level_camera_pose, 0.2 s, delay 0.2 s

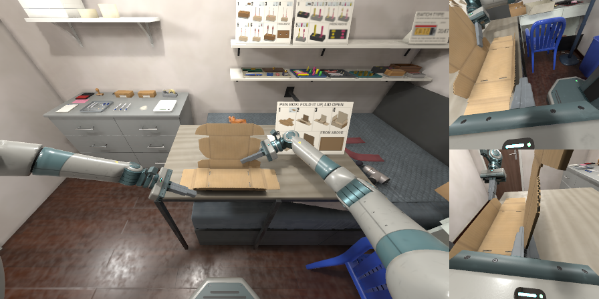R 98 581 537, -88 47 -10, 0 21 98, 3. L -138 595 348, 83 56 0, 0 0 -100, 0. Base. Head 0 43. Camera 637, 0 68 73, 100 0 0
R524645384412547490500521598003 L466649337583556500500500400000 B500500500 E500500

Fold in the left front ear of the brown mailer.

R524646384412546490500521598000 L465650347583556500500500400000
